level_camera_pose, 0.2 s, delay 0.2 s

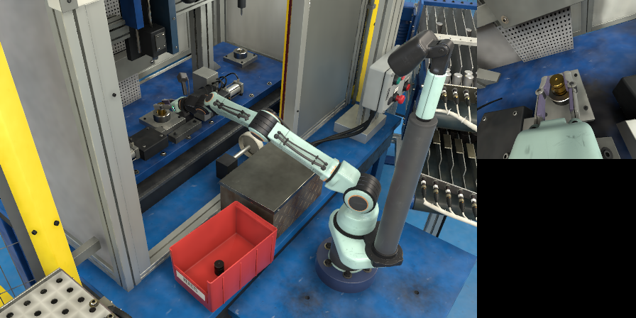R -244 827 1302, -73 36 58, 62 0 78, 25. Camera 1017, 0 63 78, 100 0 0
R439707575427536558562500578025

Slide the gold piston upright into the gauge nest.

R439709575427536558562500578016
